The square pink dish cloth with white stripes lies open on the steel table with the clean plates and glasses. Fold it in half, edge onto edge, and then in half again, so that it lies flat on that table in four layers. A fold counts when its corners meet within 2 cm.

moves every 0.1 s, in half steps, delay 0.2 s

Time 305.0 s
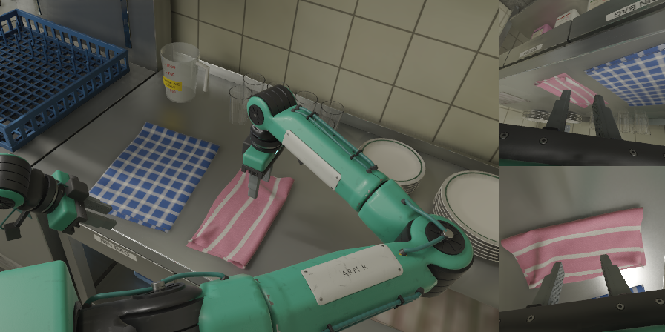C544 R521678418500600500452500412049e578632345 L445679392563572528460500592031e321625355

R482564511
R484562511
R485560513
R486556510
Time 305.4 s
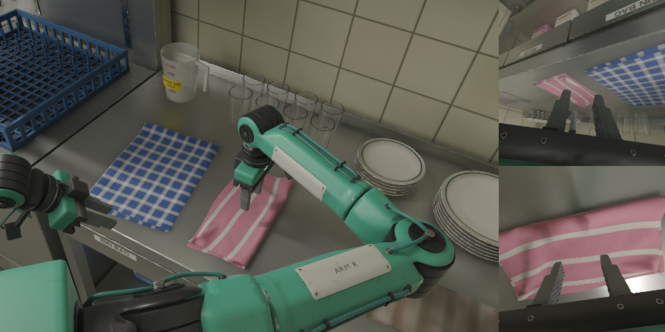C544 R517693422500600500452500412049e575639349 L446679392563572528460500592031e321625355

R491540505
R496524499
R499516498
R499514498
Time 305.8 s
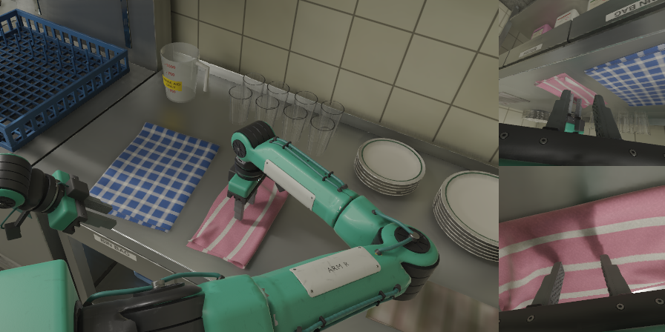C544 R515704424500600500452500412049e573646351 L446679392563572528460500592031e321625355

R499508498
hold
hold
R499506498500500500492
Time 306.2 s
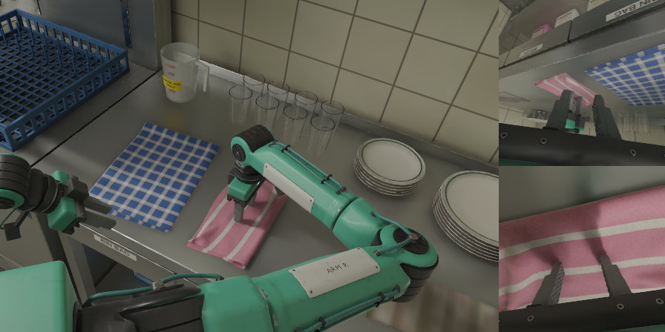C544 R515706424500600500452500412049e573646351 L445679392563572528460500592031e321625355

R499504496
R499504496498500501492
hold
R499504498500500500497
hold
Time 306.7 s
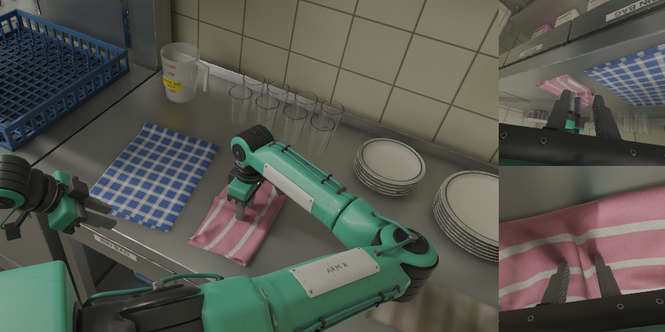C544 R515706424500600500452500412034e573646351 L446679392563572528460500592031e321625355

R499504496500500500492
hold
R499506496498500501492
hold
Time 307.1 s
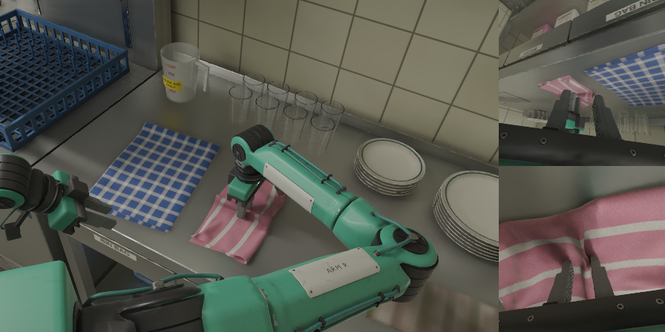C544 R515706424500600501452500412023e573646351 L446679392563572528460500592031e321625355

R499508496500500500493
R499506496
R499506496498500499496
R499504496
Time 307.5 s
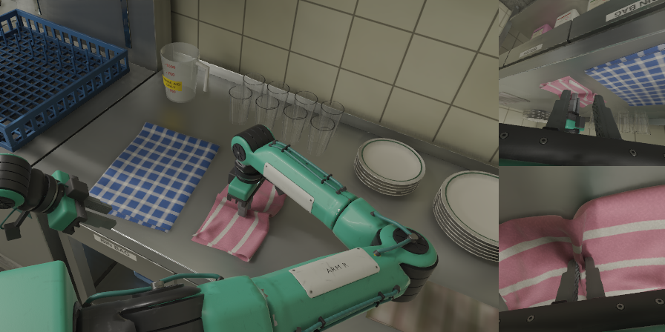C544 R515706424500600501452500412010e573646351 L446679392563572528460500592031e321625355

R499504496500500500497
hold
R499502496
hold
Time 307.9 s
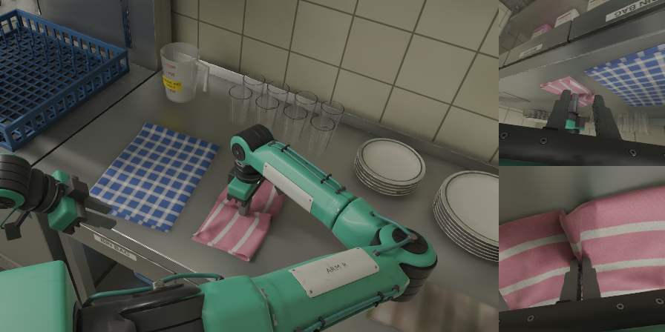C544 R515706424500600500453500412003e572646351 L446679392563572528460500592031e321625355

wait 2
R499470496
R499438498
R499422498
R499420498
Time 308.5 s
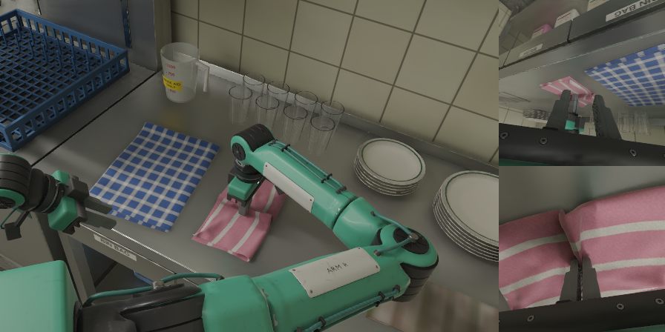C544 R515702424500600500452500412003e573645351 L446680392563572528460500592031e321625355

R499422498
R499424498
R499424498
R498424499
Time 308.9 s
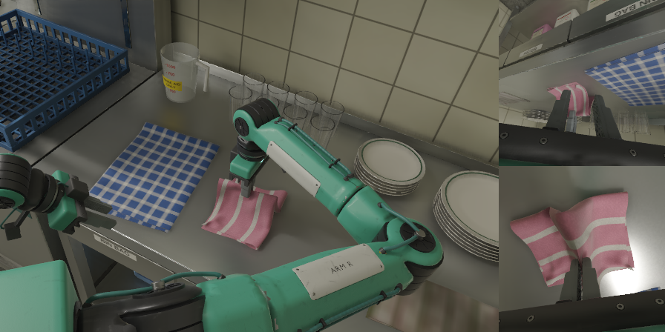C544 R515687424500600500452500412003e573642352 L446679392563572528460500592031e321625355

R498424499
R499430498
R499454496
hold
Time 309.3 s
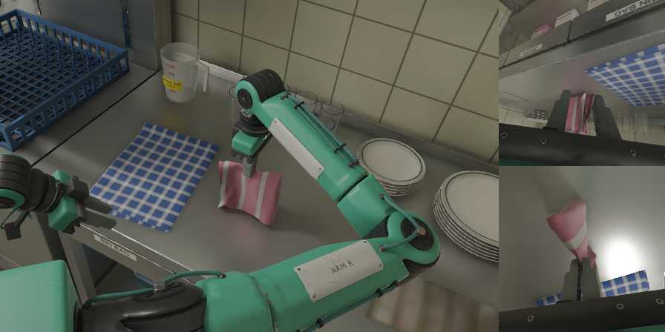C544 R515671424500600500453500412003e572641355 L446679392563572528460500592031e321625355

hold
hold
R499498498
hold
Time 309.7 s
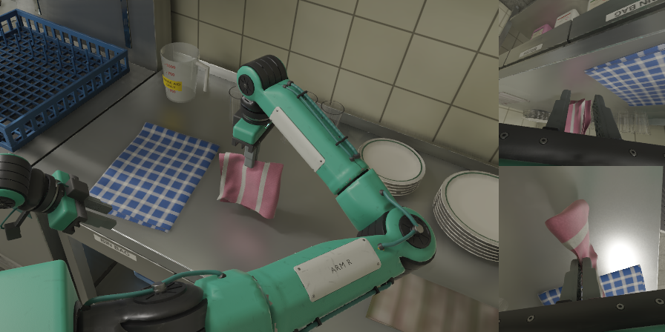C544 R515665424500600500453500412003e571641356 L446679392563572528460500592031e321625355

hold
hold
hold
hold
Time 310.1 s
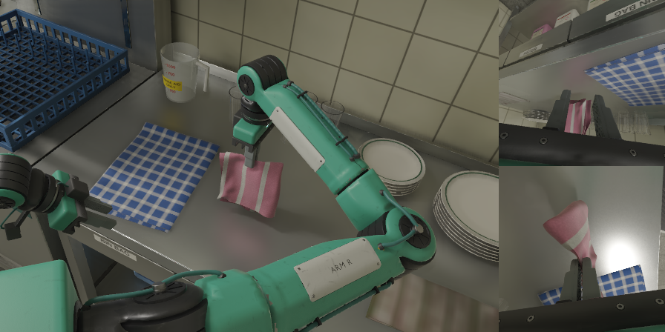C544 R515665424500600500453500412003e571641356 L446679392563572528460500592031e321625355

hold
hold
hold
hold
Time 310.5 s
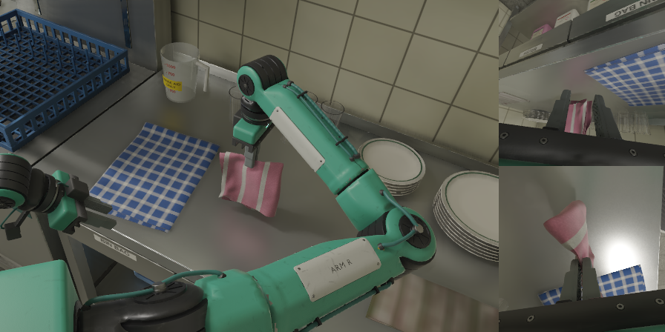C544 R515665424500600500453500412003e571641356 L446679392563572528460500592031e321625355

hold
hold
hold
hold
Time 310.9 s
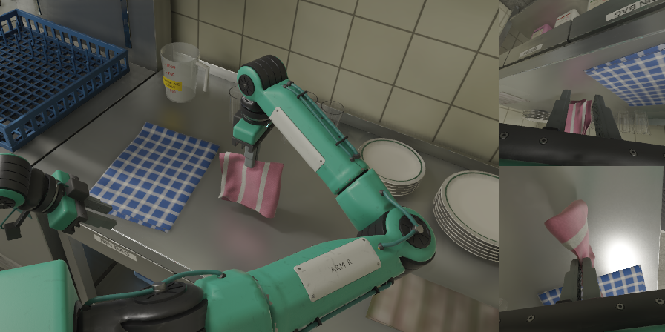C544 R515665424500600500453500412003e571641356 L446679392563572528460500592031e321625355

hold
hold
hold
hold
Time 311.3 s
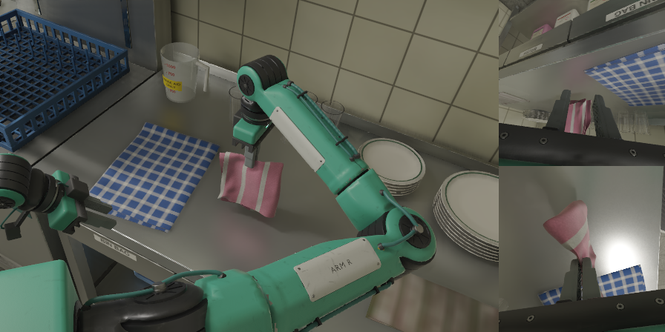C544 R515665424500600500453500412003e571641356 L446679392563572528460500592031e321625355

hold
hold
hold
hold
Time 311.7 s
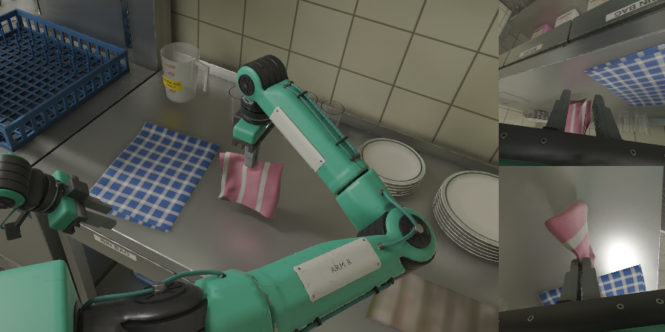C544 R515665424500600500453500412003e571641356 L446679392563572528460500592031e321625355

hold
hold
hold
hold
hold
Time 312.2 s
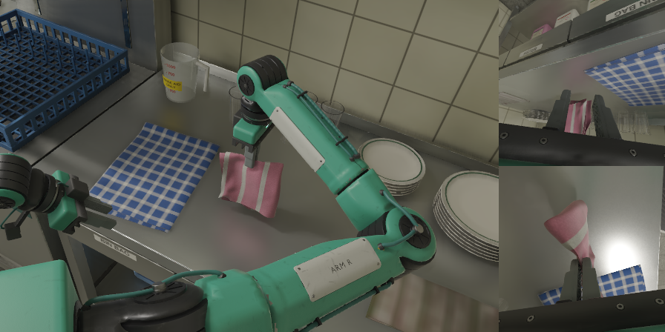C544 R515665424500600500452500412003e571641356 L446679392563572528460500592031e321625355

hold
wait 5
R484498452495500504500
R468498409487500506500
R466496393485500506500
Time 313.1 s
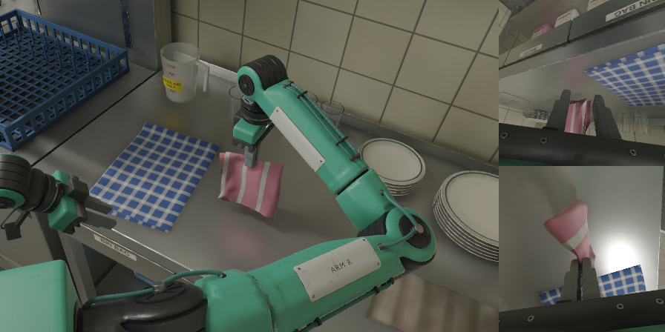C544 R515665423499600499452499412003e571641356 L446679392563572528460500592031e321625355

R463496392484498509500 L499498496
R464496394484498511500
R464498396484500509500
R463498392482500509500
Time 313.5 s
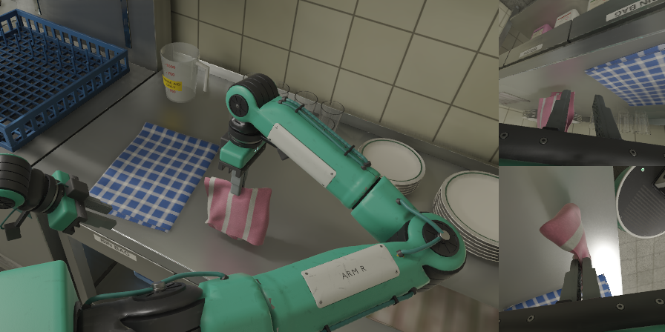C544 R507665401494599489454488412003e577633347 L446679392563572528460500592031e321625355

R464498394482498509500
R464498396484498509500
R466504402484498509500
R473520420486500508500
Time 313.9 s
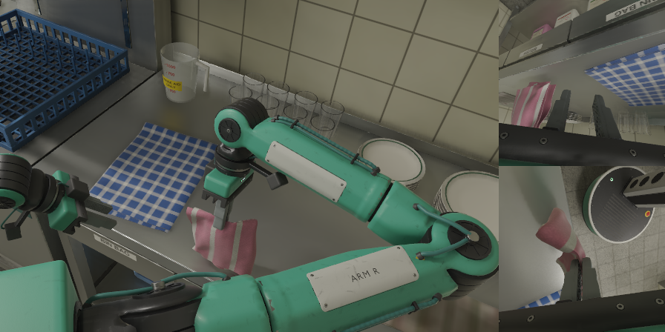C544 R499665378489597477455475414003e581622338 L446679392563572528460500592031e321625355

R482538445488500508500e501488487
R489556468490500507500
R494570487491500505500
R498578494491500505500
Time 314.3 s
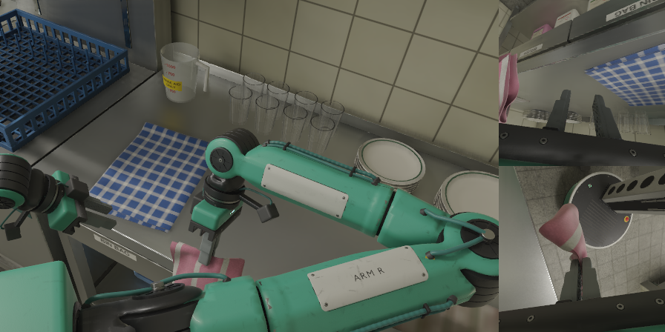C544 R494672363483593468457464417003e582615333 L446679392563572528460500592031e321625355

R499578498491500505500
R504566505493500504500
R506556515491500505500
R515534529488500508500
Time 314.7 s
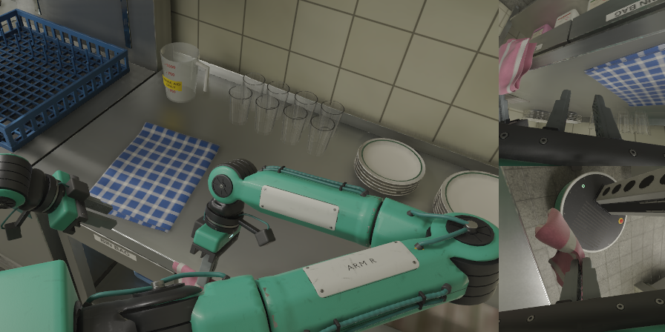C544 R494689363480590461459456420003e581619335 L446680392563572528460500592031e321625355

R523516543482500509500
R527506553482500509500
R525504553482500509500
R525504553482500509500
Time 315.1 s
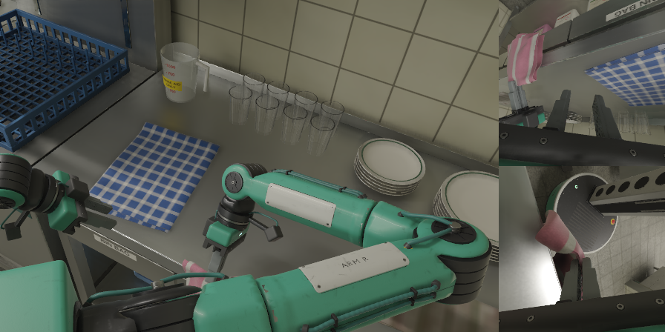C544 R499696371474583451462444426003e580625339 L446679392563572528460500591031e321625355

R527504553481500507500
R527504553485500506500
R527506553489500505500
R527504553492498502500
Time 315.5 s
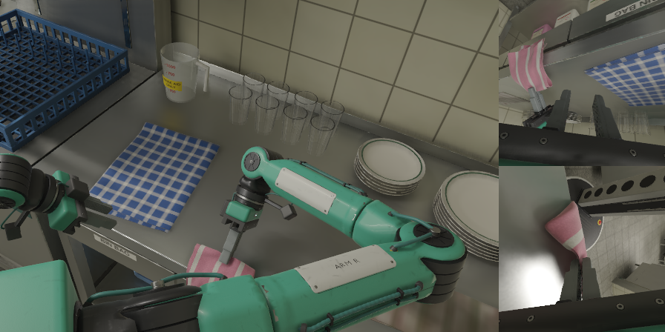C544 R505697384469573440466432435003e578635344 L446680392563572528460500591031e321625355

R527504553496498501500
R525504553498500501500
R525504553498500501500
R527506553498500501500
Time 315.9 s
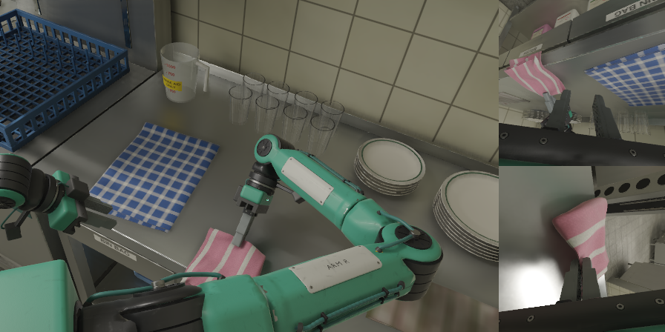C544 R511699396467569436469428439003e574644350 L446679392563572528460500591031e321625355

R527504553498500501500
R527504553
R522504548498500501500e470510540
R513502530e480498531
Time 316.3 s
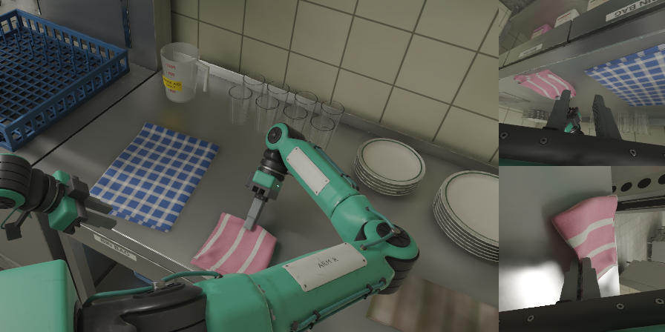C544 R518700409466567434469426440003e568651357 L446680392563572528460500591031e321625355

hold
hold
hold
hold
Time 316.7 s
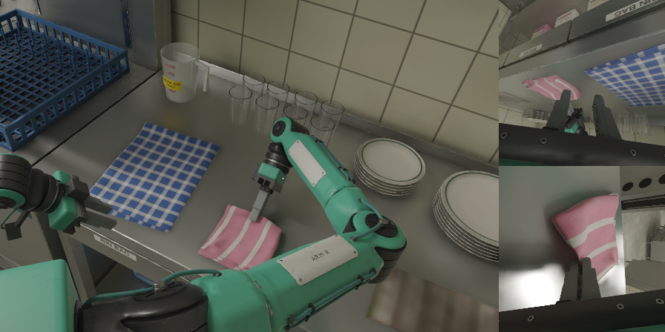C544 R520701414466567434469425441003e564651362 L446680392563572528460500592031e321625355

R499498498
R499498498500500500510
R500500500500500500506
R500500500500500500509
R500500500
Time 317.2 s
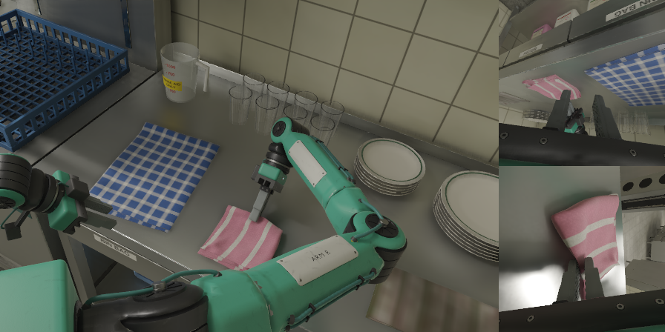C544 R521701414466567434469425441012e564651362 L446679392563572528460500592031e321625355

R501498502502500499509
R501498502
R504492505e494492514
R508486514e491478521
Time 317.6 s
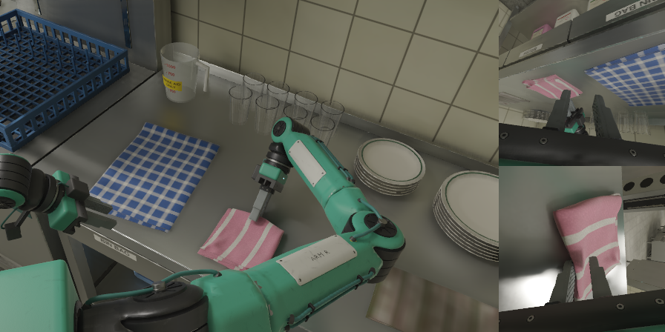C544 R521701415466567434469426440020e564652362 L446680392563572528460500592031e321625355

R511478526500500500500e486470531
R515476531e481464536
R515466525503500497506e490462524
R513456509510500493500e507468502
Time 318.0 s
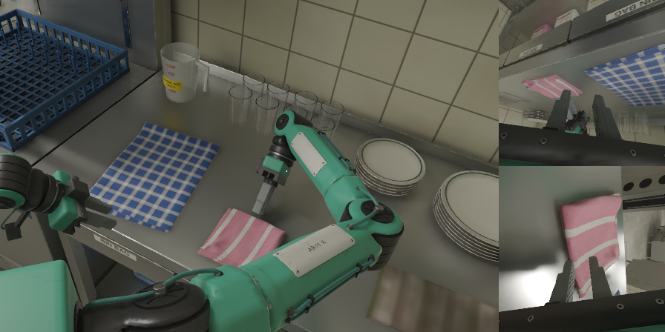C544 R523699420465567434470425441020e563647365 L446680392563572528460500591031e321625355

R510444491518500491516
R506432476525500487500
R503428466531500485512
R502428464529500485500
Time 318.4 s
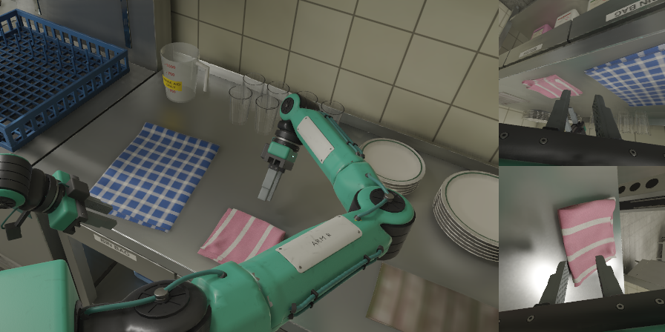C544 R526689421469575441466433434037e565639365 L446680392563572528460500592031e321625355

R504426463529500485511
R505426465529500485500
R503444472522500490500
R500472485511500495500
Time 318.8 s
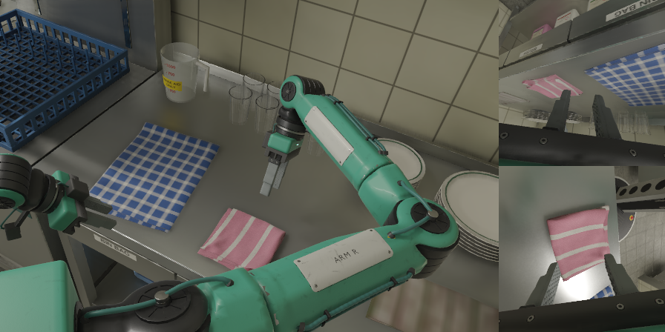C544 R527671412481591463458458419060e576629349 L446680392563572528460500592031e321625355

hold
hold
hold
R468522482507500496492
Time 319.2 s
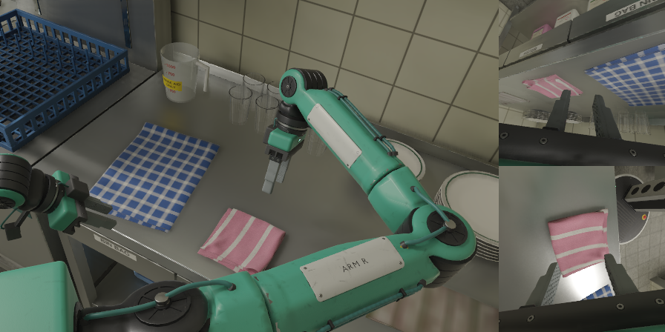C544 R527668411483593467457463418060e577627346 L446680392563572528460500592031e321626355

R439546469516500491500
R429556464520500490492
R432554465521500492492
R432554467519500493492
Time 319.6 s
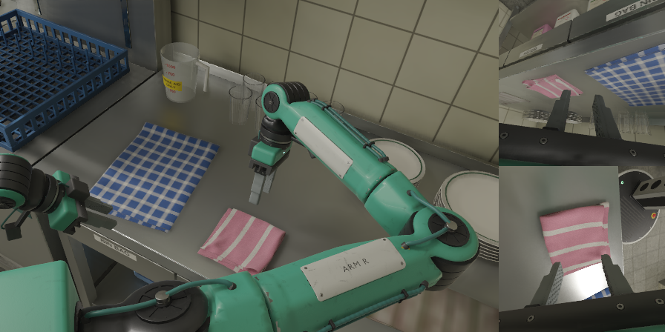C544 R519675407487596474456471415047e578627345 L446679392563572528460500592031e321626355

R432554467518500491492
R432556465520500490492
R432554465521500492492
R442548471517500493492
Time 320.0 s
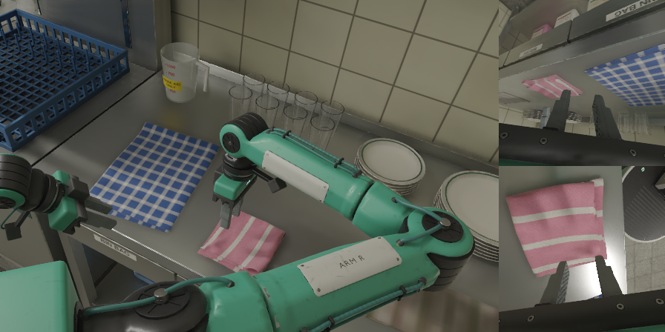C544 R502690399496599491454490412031e577630347 L446680392563572528460500592031e321625355

R456546477511500495492e483520530
R475538486506500498492e487510520
R492532494502500499492
R499530496500500500493
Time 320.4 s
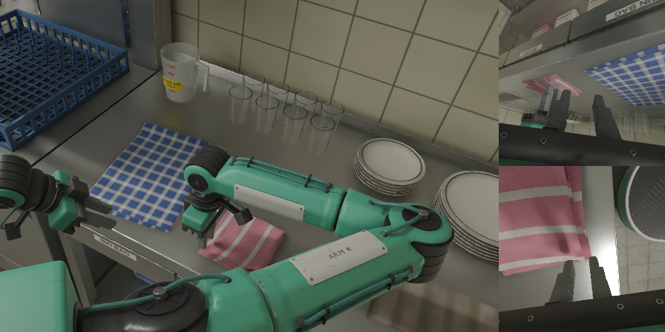C544 R493699395500600499454499411015e574633352 L446679392563572528460500592031e321625355

R499526498
R499514498500498500497
hold
hold
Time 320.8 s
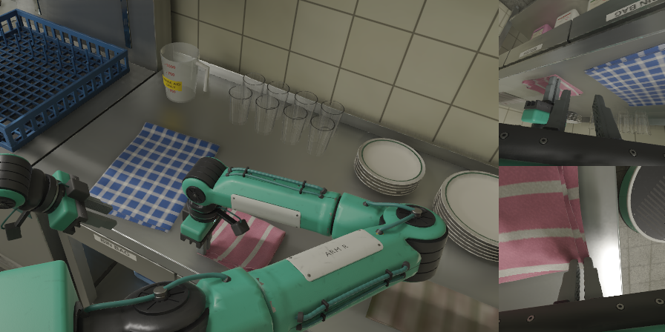C544 R493706395500600499454500411000e573635353 L446680392563572528460500592031e321625355

R499476498502502499506
R499452498502502499507
R499442498500500500500
R501440498500498500523
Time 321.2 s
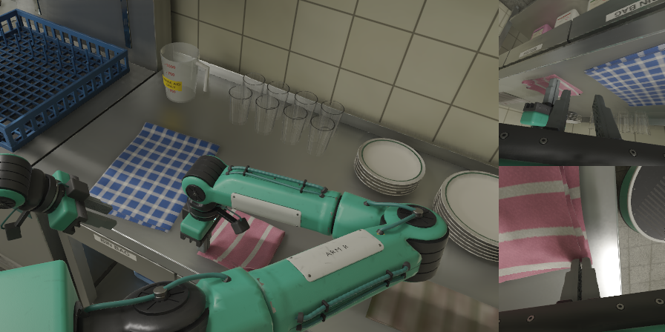C544 R493702395500600500454500411004e574635353 L446680392563572528460500592031e321625355

R510434493
R518428489500500500524
R521424486
R523424485500500500523
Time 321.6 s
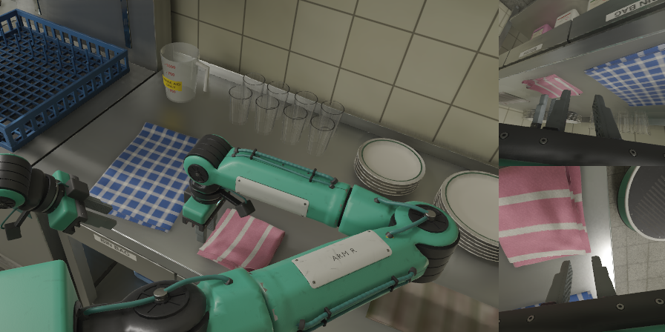C544 R494689394500600500454500411036e575631351 L446680392563572528460500592031e321625355

R521424488
R520428488
R512456490
hold
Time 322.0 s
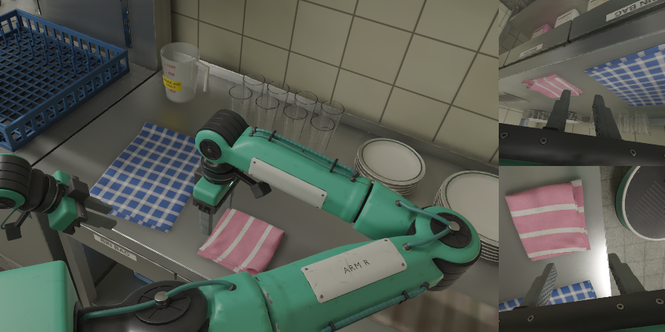C544 R499672391499600501455500411070e578627345 L446679392563572528460500592031e321625355

hold
hold
R499498498
hold
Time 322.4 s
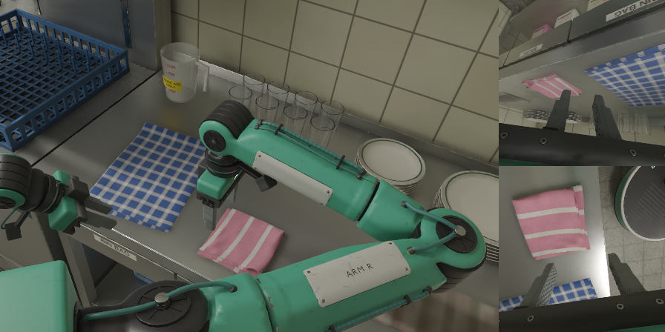C544 R500669391500600500455500411070e579626343 L446680392563572528460500592031e321625355

hold
hold
hold
hold
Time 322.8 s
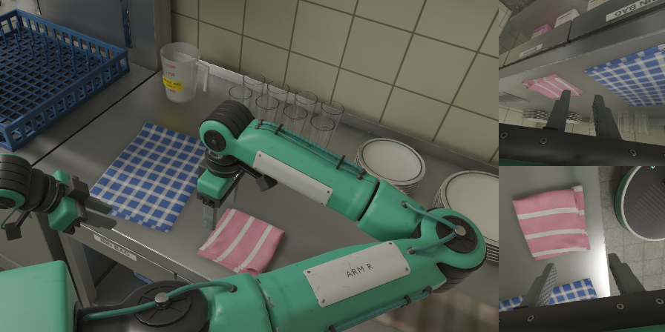C544 R501669391500600500454500411070e579626343 L446679392563572528460500592031e321625355

hold
hold
hold
hold
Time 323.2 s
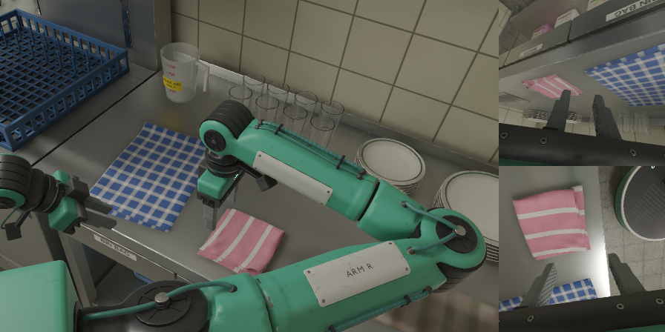C544 R501669391500600500454500411070e579626343 L446679392563572528460500592031e321625355

done
